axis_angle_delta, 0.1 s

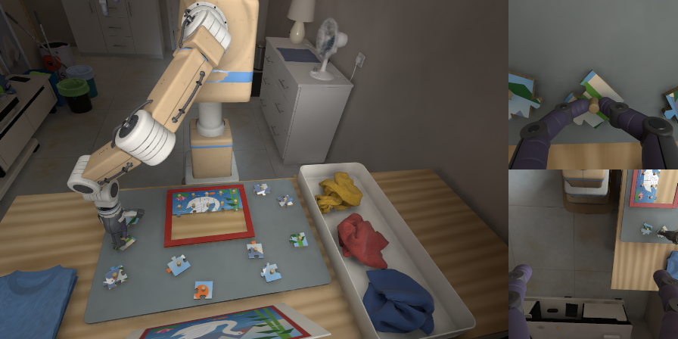R 279 54 616, 0 0 -100, 0 100 0, 126, tips 0 -74 146, 0 74 147. L 314 452 36, 0 0 -100, -1 100 0, 7, tips 0 13 145, 0 -11 146. Base. Camera 59 970 805, -21 -71 -68, -98 19 10

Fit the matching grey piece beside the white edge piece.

right position: 0.0 0.0 0.0; rotation: 0.72 -0.69 -0.02 0.1
left position: 0.0 0.0 0.0; gripper: 0.0; thumb: 0.0 -0.8 -0.3; index: 0.0 1.1 -0.4
base: 0.0 0.0 0.0
